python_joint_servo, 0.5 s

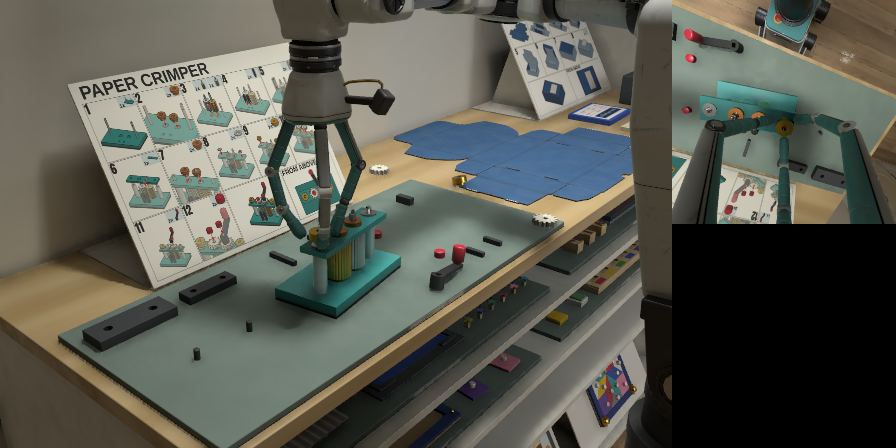R joints 96 14 -86 117 95 -92 21, 437 108 110, -2 2 -100, 13 99 2, 34, tips 0 -23 199, 20 12 200, -20 12 200. Torso joints 307. Base. Camera -152 692 485, 63 -66 -40, -72 -69 -1
arm.servo_j([1.676, 0.243, -1.496, 2.038, 1.650, -1.609, 0.361])
arm.gripper.move(0.034)
arm.move_thumb(0.000, -0.023, 0.199)
arm.move_index(0.020, 0.012, 0.200)
arm.move_middle(-0.020, 0.012, 0.200)
torso.move(0.307)
base.move(0.000, 0.000, 0.000)

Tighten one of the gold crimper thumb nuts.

arm.servo_j([1.678, 0.247, -1.497, 2.044, 1.650, -1.606, 0.454])
arm.gripper.move(0.023)
arm.move_thumb(0.000, -0.018, 0.199)
arm.move_index(0.015, 0.009, 0.200)
arm.move_middle(-0.015, 0.009, 0.200)
